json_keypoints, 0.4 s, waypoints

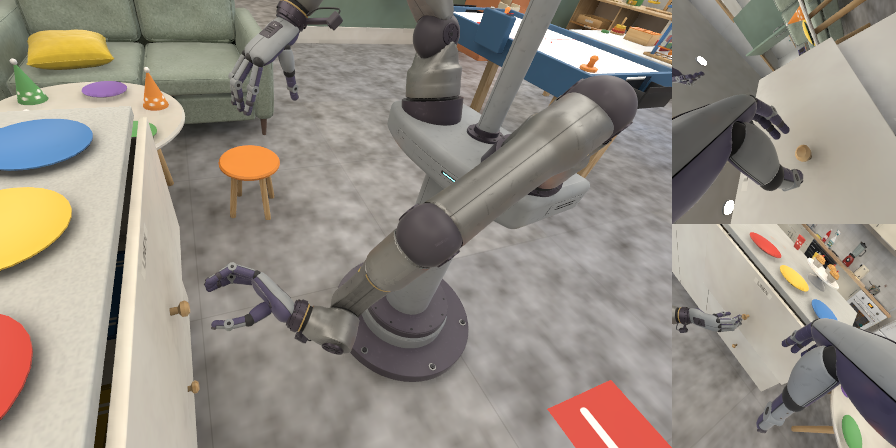R 461 -184 873, 0 0 -100, 97 26 0, 106, tips 16 -12 136, 28 115 137, 5 116 138, -18 116 134. L 671 75 592, 99 -11 0, 11 93 -34, 61, tips 17 -12 137, 26 -90 138, 6 -90 138, -15 -91 134. Camera 686 489 1186, -40 -61 -68, -88 45 11
{"right": {"points": [460.4, -184.0, 993.4, 400.0, -200.5, 873.2, 521.4, -168.1, 873.5], "thumb": [16.4, -12.2, 135.7], "index": [28.4, 114.7, 137.3], "middle": [5.5, 115.8, 137.9], "ring": [-17.6, 115.8, 133.9]}, "left": {"points": [551.4, 88.6, 591.5, 674.9, 113.0, 577.7, 666.4, 37.3, 605.3], "thumb": [16.6, -12.4, 137.0], "index": [26.0, -89.7, 138.1], "middle": [5.5, -90.1, 137.8], "ring": [-15.3, -90.6, 133.9]}}

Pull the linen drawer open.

{"right": {"points": [460.3, -184.0, 993.4, 400.0, -200.4, 873.3, 521.3, -168.1, 873.5], "thumb": [16.4, -12.1, 135.7]}, "left": {"points": [593.0, 77.0, 586.8, 715.8, 95.5, 575.1, 708.7, 32.0, 598.4], "thumb": [16.7, -18.0, 137.0], "index": [25.8, -83.1, 138.1], "middle": [5.5, -83.4, 137.8], "ring": [-15.2, -83.9, 133.9]}}
